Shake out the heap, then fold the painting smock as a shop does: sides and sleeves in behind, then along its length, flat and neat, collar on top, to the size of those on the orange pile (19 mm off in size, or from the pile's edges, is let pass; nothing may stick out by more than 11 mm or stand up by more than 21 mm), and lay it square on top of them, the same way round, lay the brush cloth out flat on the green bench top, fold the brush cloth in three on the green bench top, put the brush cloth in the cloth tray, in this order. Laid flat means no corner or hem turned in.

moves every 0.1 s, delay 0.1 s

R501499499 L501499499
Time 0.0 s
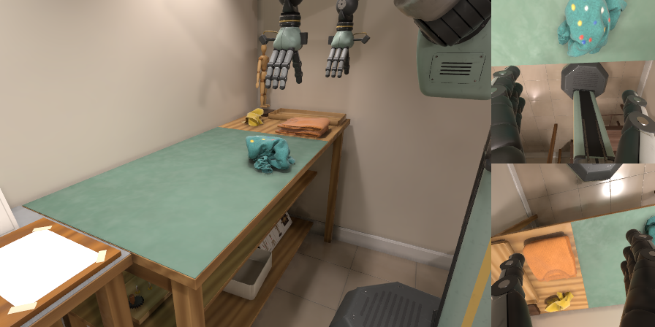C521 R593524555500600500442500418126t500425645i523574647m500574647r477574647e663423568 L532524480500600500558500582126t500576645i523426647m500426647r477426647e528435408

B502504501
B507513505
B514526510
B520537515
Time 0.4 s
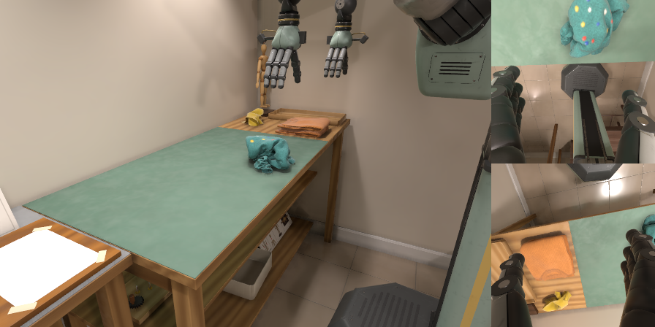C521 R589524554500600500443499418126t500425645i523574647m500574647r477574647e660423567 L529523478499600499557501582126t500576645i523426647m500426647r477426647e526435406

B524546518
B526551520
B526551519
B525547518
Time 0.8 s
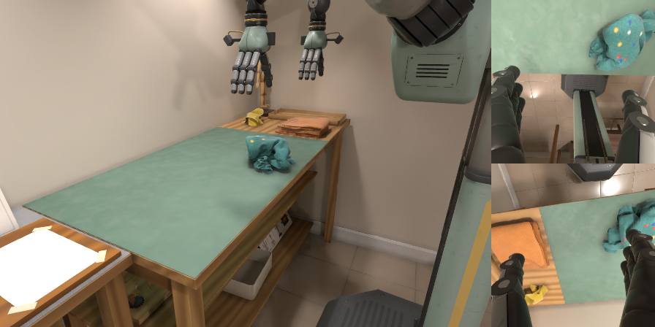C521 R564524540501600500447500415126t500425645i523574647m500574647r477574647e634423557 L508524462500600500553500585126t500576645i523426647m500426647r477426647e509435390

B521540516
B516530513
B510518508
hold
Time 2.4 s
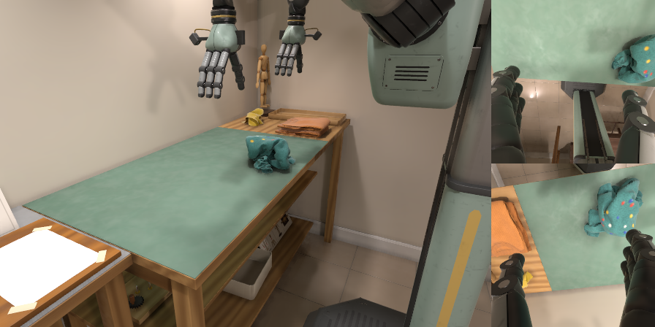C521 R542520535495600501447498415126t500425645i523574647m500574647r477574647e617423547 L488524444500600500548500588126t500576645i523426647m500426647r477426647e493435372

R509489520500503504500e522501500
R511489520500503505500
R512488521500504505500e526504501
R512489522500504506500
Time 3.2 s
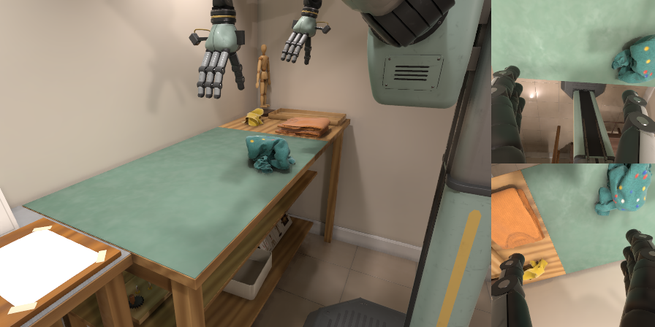C521 R551511554478598501440487421126t500425645i523574647m500574647r477574647e641428549 L488524444500600500548500588126t500576645i523426647m500426647r477426647e493435372

R514496516498502507500
R513498514498501507500e526520503
R512500512497500508500
R509502509496499508500e523525505
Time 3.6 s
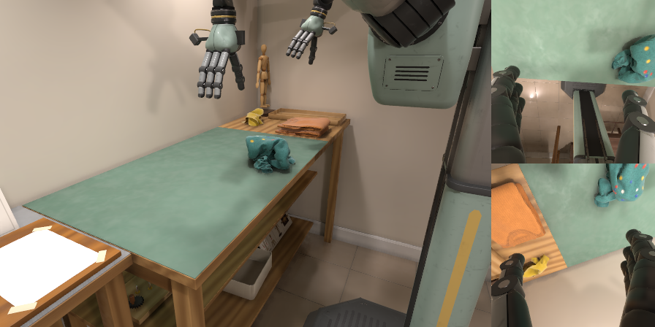C521 R557510561467594497440477423126t500425645i523574647m500574647r477574647e654436550 L488524444500600500548500588126t500576645i523426647m500426647r477426647e493435372

R507505507496499508500
R504506504497498508500
R501508500497496508500
R499509497496494507500e509532509
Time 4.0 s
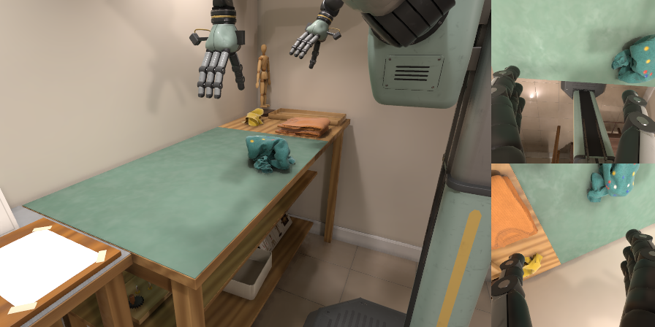C521 R559512564457590491445466423126t500425645i523574647m500574647r477574647e664449552 L488524444500600500548500588126t500576645i523426647m500426647r477426647e493435372

R496511494496493507500e504535511
R493512491497492507500e501534511
R491513488497490507500e497533511
R489514485498488506500e492532513
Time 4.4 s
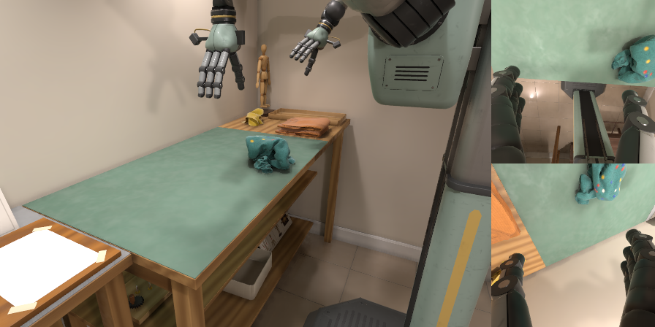C521 R556518561447583480461455420126t500425645i523574647m500574647r477574647e667464556 L488524444500600500548500588126t500576645i523426647m500426647r477426647e493435372

R487514482499487505500e487531514
R485513480499486505500e483527513
R484513478500484504500
R484511476501483504500
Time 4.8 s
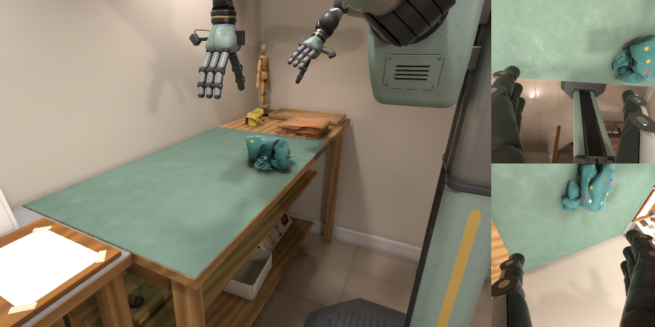C521 R550524554447578467482451415126t500425645i523574647m500574647r477574647e663476561 L488524444500600499548500588126t500576645i523426647m500426647r477426647e493435372

R483510474502483504500
R483508474503483504500e472514512 Le500501501
R484507474504482504500
R483505471506479504500e466503511
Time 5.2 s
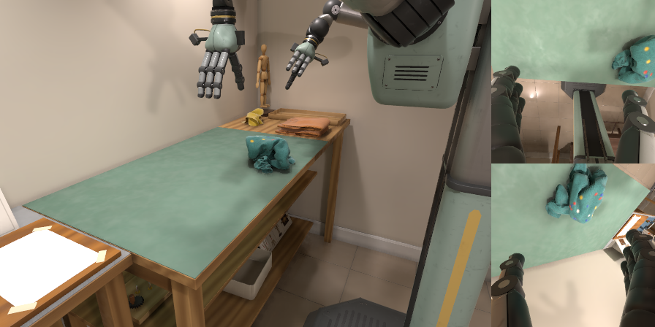C521 R543529544452576456506453412126t500425645i523574647m500574647r477574647e653484566 L488524444500600499548500588126t500576645i523426647m500426647r477426647e493435372

R485505474506480502500e466498510 Le499498502
R488504478507482502500e469494508
R490503480508482502500e470492507
R493503482509482501500e470488506
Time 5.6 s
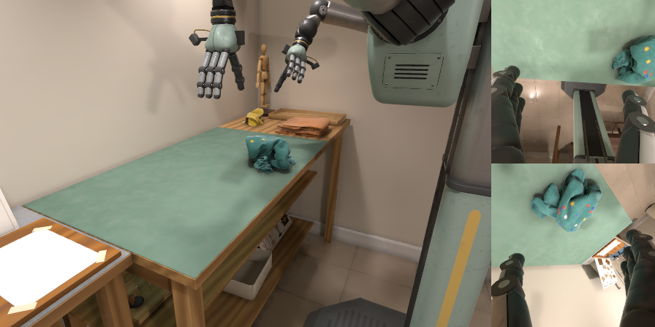C521 R537531533463579451535463414126t500425645i523574647m500574647r477574647e639484571 L488524444500600499548500588126t500576645i523426647m500426647r477426647e493434372

R494502486509483501500e471485503
R495501489510484500500e472482502
R498502492510485499500e474480500
R499501495511486499500e477479499
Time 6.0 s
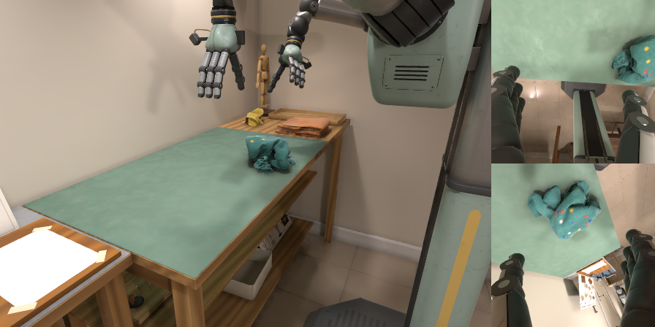C521 R535533528474585454555474420126t500425645i523574647m500574647r477574647e627477572 L488524444500600499548500588126t500576645i523426647m500426647r477426647e493435372

R500499499511486499500e479477497
R501499502511487499500e481476496
R502497504511489499500e483475494
R503497506511490498500e485475493
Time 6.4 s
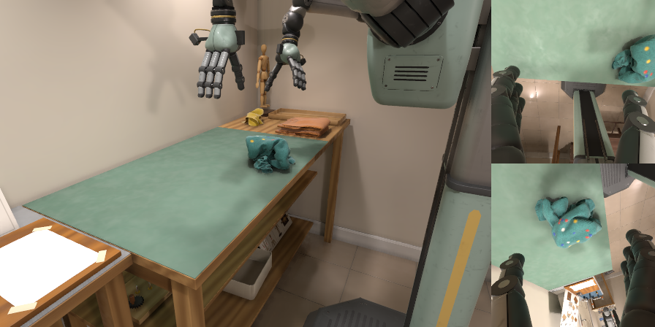C521 R534533529485593465572486432126t500425645i523574647m500574647r477574647e618468571 L488523444500600500548500588126t500576645i523426647m500426647r477426647e493435372

R504497509510491498500e486477493
R504495511510491498500e488477492
R504495511510492498500e490477491
R504494511509494498500e491479491
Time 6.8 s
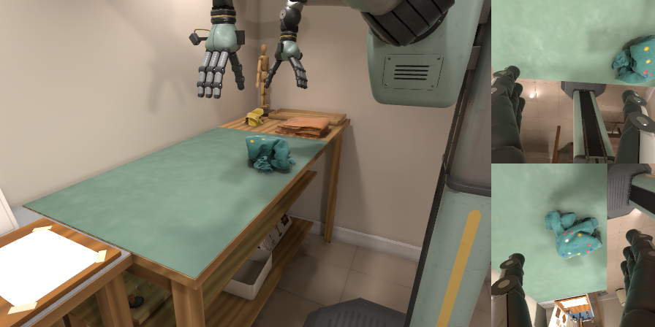C521 R536532533491597477580493440126t500425645i523574647m500574647r477574647e614457568 L488524444500600500548500588126t500576645i523426647m500426647r477426647e493434372

R505493511508495498500e493480492
R505493512508495498500
R505493511508496498500e494484491
R505493510506497498500
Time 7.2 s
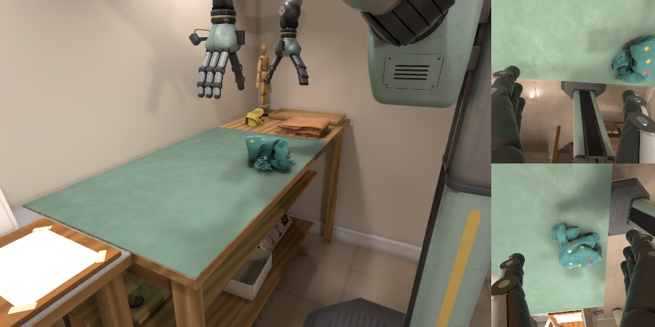C521 R538529540496599490585498447126t500425645i523574647m500574647r477574647e612449565 L488524444500600499548500588126t500576645i523426647m500426647r477426647e493434372

R504493509505497498500e496486492
R504495508505497498500
R504495506504498499500
R503496504503499499500e498493496
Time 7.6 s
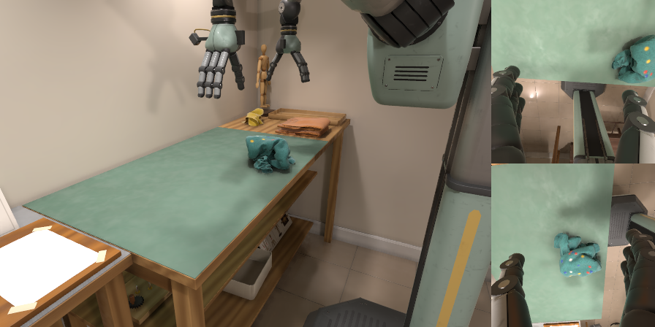C521 R540527544499600497587499451126t500425645i523574647m500574647r477574647e611443562 L488524444500600500548500588126t500576645i523426647m500426647r477426647e493435372

R502497503
R502498501
R501499500501500500500
R501499499
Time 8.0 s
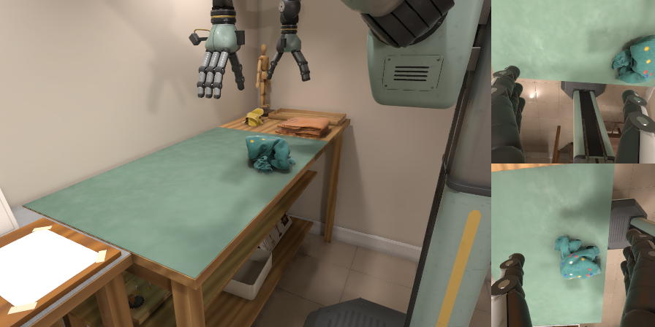C521 R540526546500600499587500451126t500425645i523574647m500574647r477574647e611441561 L488524444500600500548500588126t500576645i523426647m500426647r477426647e493435372

hold
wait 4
R501498498
hold
hold
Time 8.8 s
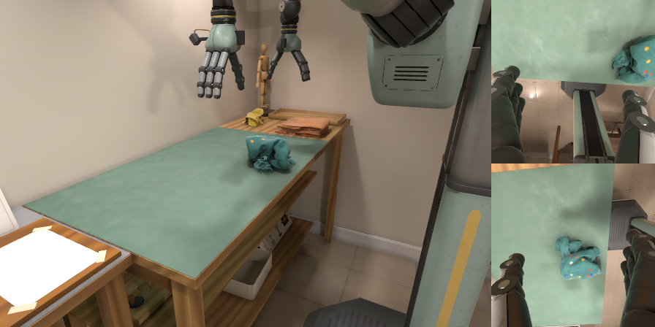C521 R540526545500600500587500451126t500425645i523574647m500574647r477574647e611441560 L488524444500600500548500588126t500576645i523426647m500426647r477426647e493435372

L501500499500499500500
L505505503500492500500t500496500i500504500m500504500r500504500
L509510508500485500500t500493500i500508500m500508500r500508500
L510512511500482500500t500490500i500510500m500510500r500510500
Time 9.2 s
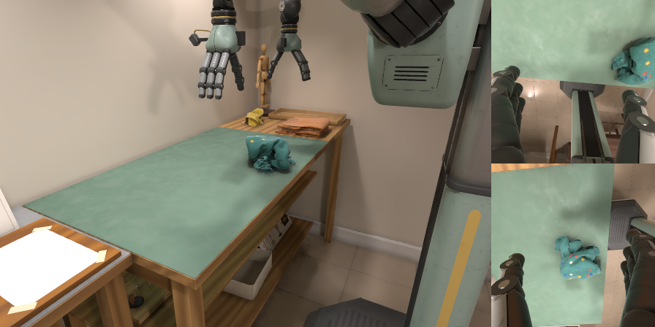C521 R540526545500600500587500451126t500425645i523574647m500574647r477574647e611441560 L489525445500600499543500590126t500575645i523427647m500427647r477427647e492435373

L510512511501481500500t500489500i500510500m500510500r500510500
L511513510501481500500t500491500i500510500m500510500r500510500
L511513510500482500500t500492500i500511500m500511500r500511500
L511512511500482500500t500494500i500511500m500511500r500511500
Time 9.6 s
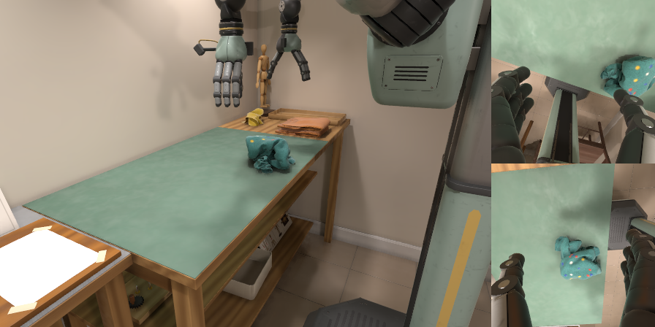C521 R540526545500600500587500451126t500425645i523574647m500574647r477574647e611441560 L493531450500600500516500599106t500563645i523440647m500440647r477440647e490439378

L511512511500482500500t500494500i500511500m500511500r500511500
L511513511500481500500t500493500i500511500m500511500r500511500
L510512510500482500500t500492499i500504500m500504500r500504500
L510512509500482500500t500491499i500504500m500504500r500504500e498506515
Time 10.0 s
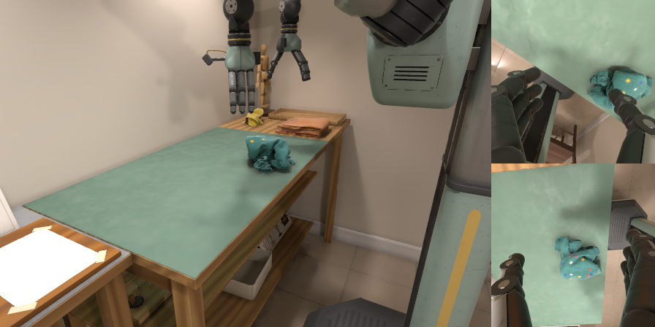C521 R540526545500600500587500451126t500425645i523574647m500574647r477574647e611441560 L497536455501600499491501600088t500557646i523451647m500451647r477451647e488442386

L510512510501482500500t500491500
L510512510501482500500t500499500i500503500m500503500r500503500
L511513510500481500500t500489500i500509499m500509499r500509499
L511512510500482500500t500499500i500501500m500501500r500501500
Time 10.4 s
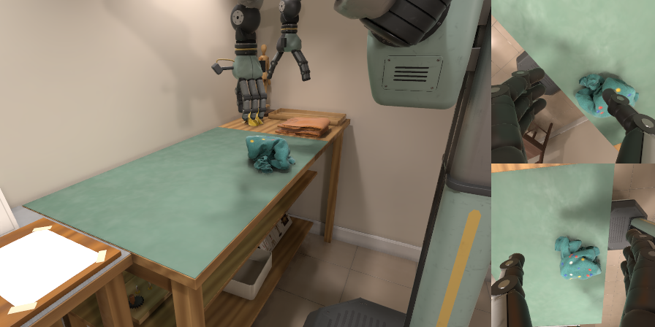C521 R540526545500600500587500451126t500425645i523574647m500574647r477574647e611441560 L501541460501600500464500593075t500548645i523456647m500456647r477456647e486445392

L511511510500482500500t500497500
L510511510500482501500
L511512510500482500500
L511513510501481500500
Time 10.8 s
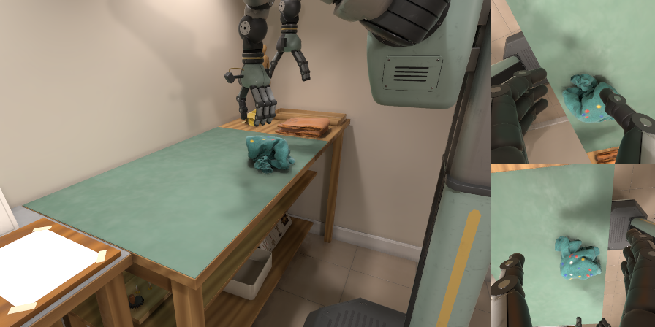C521 R540526545500600500587500451126t500425645i523574647m500574647r477574647e611441560 L506547465501600499439501579069t500545645i523458647m500458647r477458647e486450400

L510513510501481500500
L510512510500482500500e501509516
L510513509500483500500
L510520508500490500500
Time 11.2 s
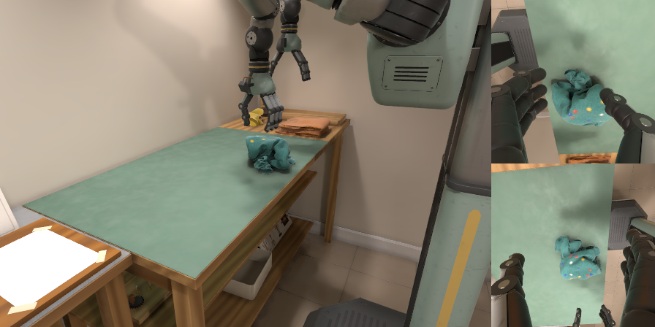C521 R540526545500600500587500451126t500425645i523574647m500574647r477574647e611441560 L510553470501600500419501559070t500545645i523458647m500458647r477458647e486455407

L509527508501497500500
L508530508
L508530508
L508529509
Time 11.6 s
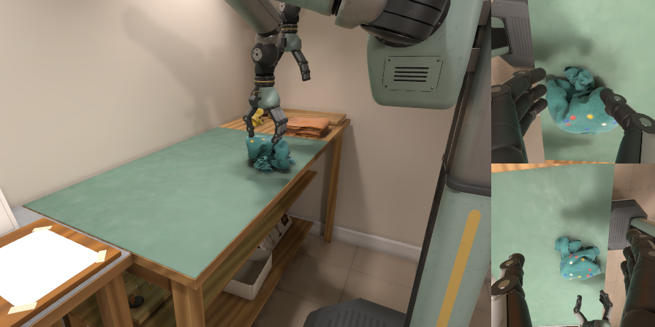C521 R540526545500600500587500451126t500425645i523574647m500574647r477574647e611441560 L515565475501600500412501548070t500545645i523458647m500458647r477458647e486462414

L508527509
L505517505
L502505501e502501505
R501499498
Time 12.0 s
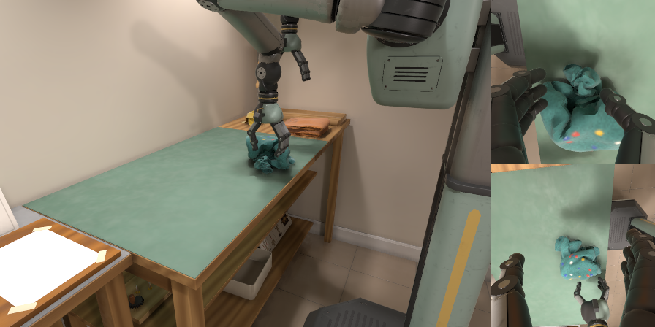C521 R540526546500600500587500451126t500425645i523574647m500574647r477574647e611441560 L518576479501600500412501548070t500545645i523458647m500458647r477458647e487470421

hold
hold
hold
L500498498
hold
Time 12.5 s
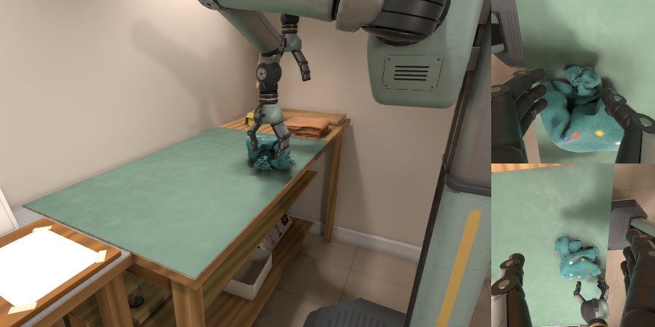C521 R540526546500600500587500451126t500425645i523574647m500574647r477574647e611441561 L518576479501600500412500548070t500545645i523458647m500458647r477458647e487469421

hold
hold
L501509498500498500500
L501520497500497500500
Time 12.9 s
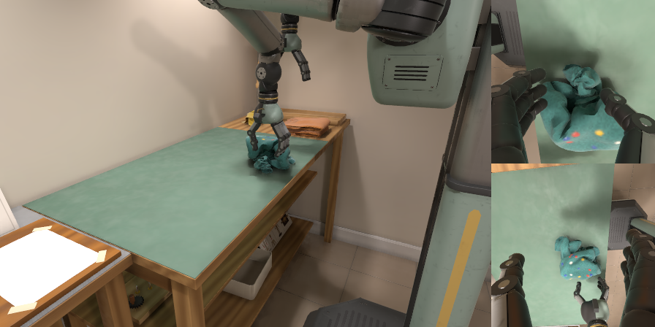C521 R540526545500600500587500451126t500425645i523574647m500574647r477574647e611441561 L518576479501600500412500548070t500545645i523458647m500458647r477458647e487469421

L501524497500496500500
L500522497500496500500
L501522497500496500500
L501521498500497501500
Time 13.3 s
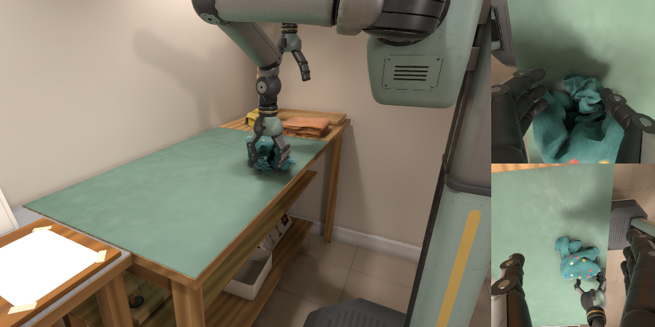C521 R540526546500600500587500451126t500425645i523574647m500574647r477574647e611441561 L518587478501600500410501543070t500545645i523458647m500458647r477458647e487476422

L500512498500498501500
hold
Lr500499500
hold
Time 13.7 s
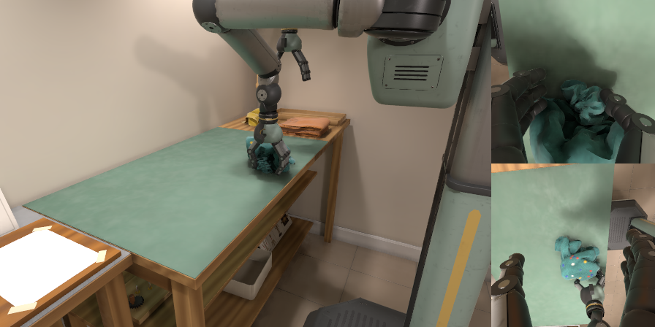C521 R540526545500600500587500451126t500425645i523574647m500574647r477574647e611441561 L518591478501600500408501540070t500545645i523458647m500458647r477457646e487480423

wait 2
Lt500498500i500503500m500503500r500503501
Lt500496500i500505500m500505500r500505501
hold
Lt500496500i500505500m500505500r500505500
Lt500495500i500505500m500505500r500505500
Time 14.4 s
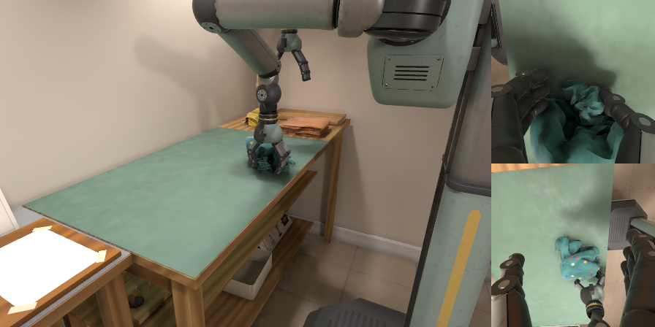C521 R540526545500600500587500451126t500425645i523574647m500574647r477574647e611441561 L518591478501600500408501540064t500543645i523461647m500461647r477458647e487480423

Li500505500m500505500
Lt500495500i500505500m500505500r500505501
Lt500495500i500505500m500505500
Lt500495500i500505500m500505500
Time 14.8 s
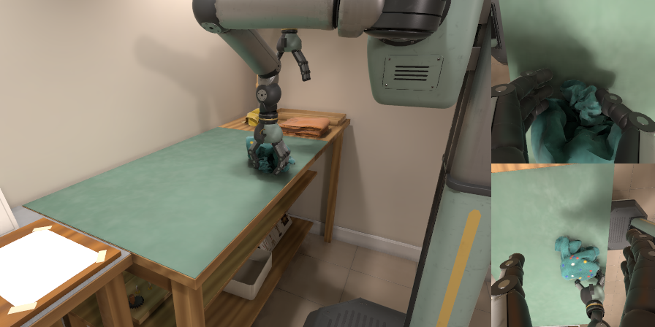C521 R540526546500600500587500451126t500425645i523574647m500574647r477574647e611441561 L518591478501600500409501540055t500539645i523466647m500466647r477460646e487480423

Lt500495500i500506500m500506500r500505500
Lt500494500i500506500m500506500
Lt500494500i500506500m500506500
Lt500494500i500506500m500506500r500505500
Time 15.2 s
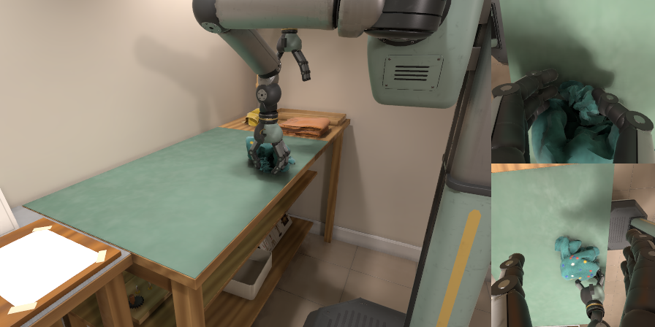C521 R540526545500600500587500451126t500425645i523574647m500574647r477574647e611441561 L518591478501600500409501540043t500533646i523473647m500473647r477461647e487480423

Lt500494500i500506500m500506500
Lt500494499i500506500m500506500r500505500
Lt500493499i500506500m500506500r500505500
Lt500494500i500506500m500506500
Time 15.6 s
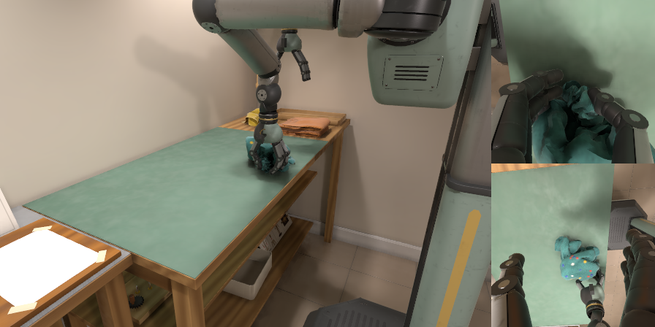C521 R540526545500600500587500451126t500425645i523574647m500574647r477574647e611441561 L518591478501600500409501540030t500527645i523479647m500479647r477462647e487480423

Lt500495500i500506500m500506500r500505500
Lt500495500i500506500m500506500
Lt500494500i500506500m500506500
Li500506499m500506499r500505500
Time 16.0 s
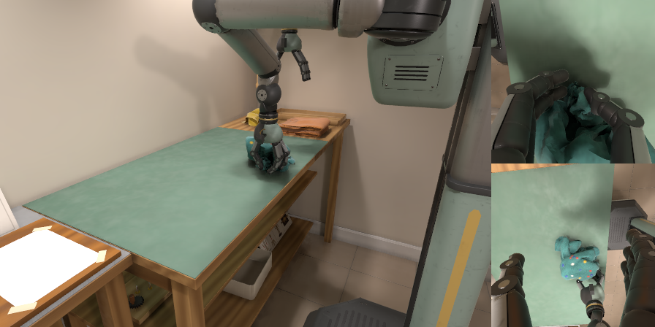C521 R540526546500600500587500451126t500425645i523574647m500574647r477574647e611441561 L518591478501600500409501540019t500522645i523485647m500485647r477464646e487480423

Lt500494499i500506499m500507499
Lt500494499i500506499m500506499
Lt500494499i500505500m500506499r500505500
Li500504500m500506499
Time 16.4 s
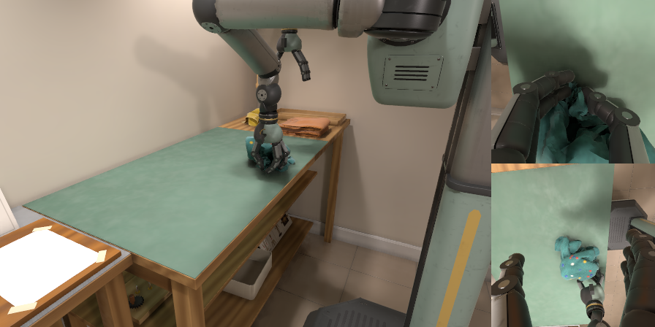C521 R540526546500600500587500451126t500425645i523574647m500574647r477574647e611441561 L518591478501600500409501540009t500517645i523493646m500491647r477465646e487480423

Lt500494499i500504500m500507499
Lt500499500i500504500m500503499r500505500
L499499498
L499497497
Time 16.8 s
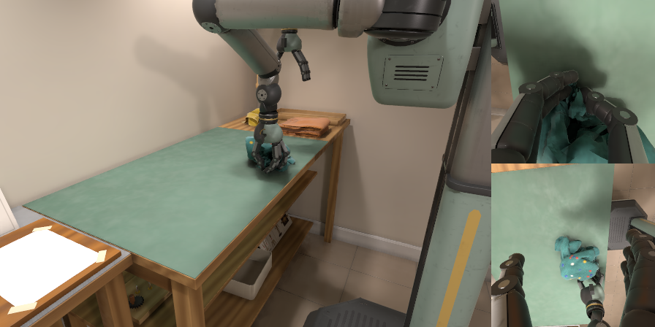C521 R540526545500600500587500451126t500425645i523574647m500574647r477574647e611441561 L518591478501600500409501540006t500516646i523498646m500491648r477467646e487480423

L499497497r500505500
Li500501500
Lr500505500
Lr500504500
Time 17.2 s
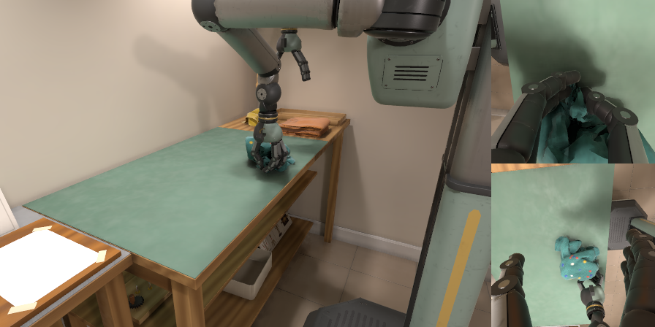C521 R540526546500600500587500451126t500425645i523574647m500574647r477574647e611441560 L517590477500600500408500540007t500516646i523499646m500491648r477471646e487480422

Lr500504500
Lr500504500
Lr500504500
Lr500504500
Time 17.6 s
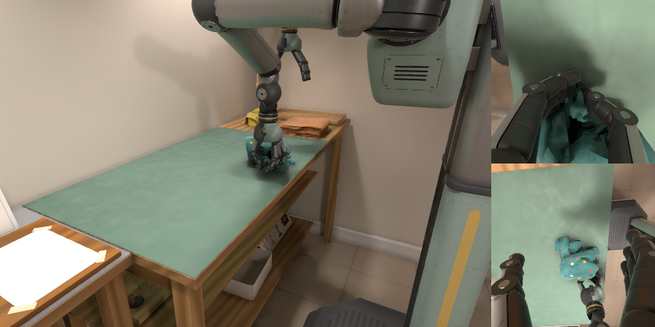C521 R540526546500600500587500451126t500425645i523574647m500574647r477574647e611441561 L518590477500600500408500540007t500516646i523500646m500491648r477476646e487480422

Lr500504500
Lr500504500
Lr500505500
Lr500505500
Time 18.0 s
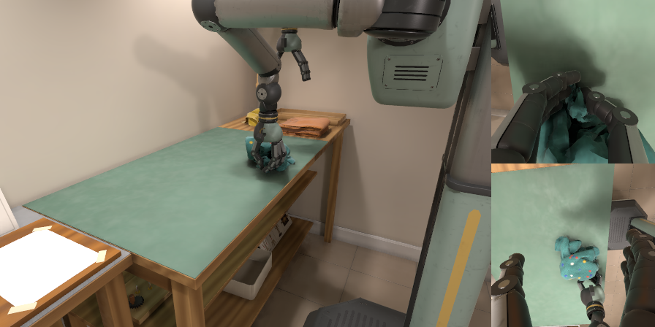C521 R540526546500600500587500451126t500425645i523574647m500574647r477574647e611441561 L518590477500600500408500540007t500516646i523500646m500491648r477480646e487480422

Lr500505500
Lr500505500
Lr500505500
Lr500505500
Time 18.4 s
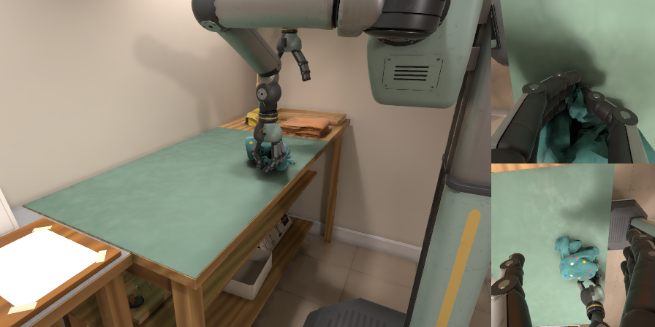C521 R540526546500600500587500451126t500425645i523574647m500574647r477574647e611441561 L518590477500600500408500540007t500516646i523500646m500491648r477485647e487480422

L500498499r500505500
L499491498r500505500
L498482496r500505500
L497477495r500506500
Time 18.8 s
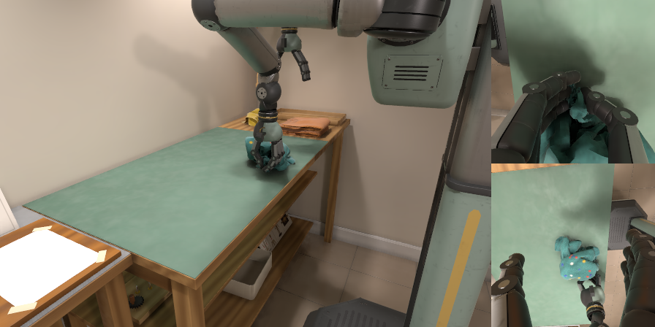C521 R540526546500600500587500451126t500425645i523574647m500574647r477574647e611441561 L517589477500600500408500540007t500516646i523500646m500491648r477490647e486479422

L496477495r500506500
L497477496r500506500e499483493
L496476496t500497499r500501499
L493472493502500500500t500487495i500505498m500509497r500505497
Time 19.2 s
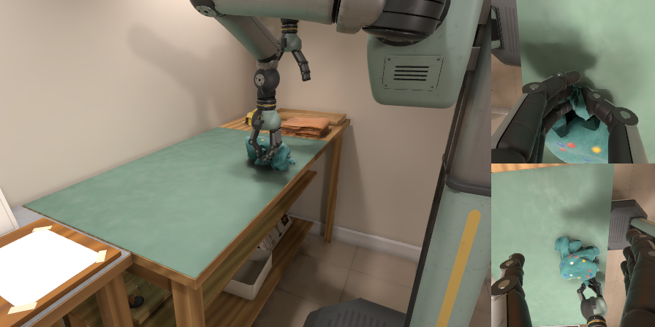C521 R540526545500600500587500451126t500425645i523574647m500574647r477574647e611441560 L516579475500600500408500540007t500516646i523500646m500491648r477496647e485472418

L489466489504501501500t500476488i500511494m500515493r500510494
L487463488505501501500t500469482i500515491m500519490r500515492
L486463489505501501500t500472483i500511493
L485463489505501502500t500475485i500506497m500521490e499477468
